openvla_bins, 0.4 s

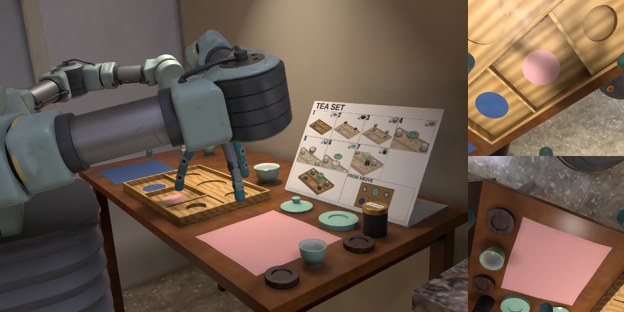R -25 52 815, 7 97 24, -42 -19 89, 142, tips 0 -82 147, 71 41 147, -71 41 147. L -173 -13 1263, 7 97 24, 42 19 -89, 142, tips 0 82 147, 71 -41 147, -71 -41 147. Base. Camera 442, -7 -97 -24

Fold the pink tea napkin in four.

127 128 128 128 128 128 255 128 128 128 128 128 128 128 128 128 127 128 128 128 128 128 255 128 128 128 128 128 128 128 128 128 172 121 159
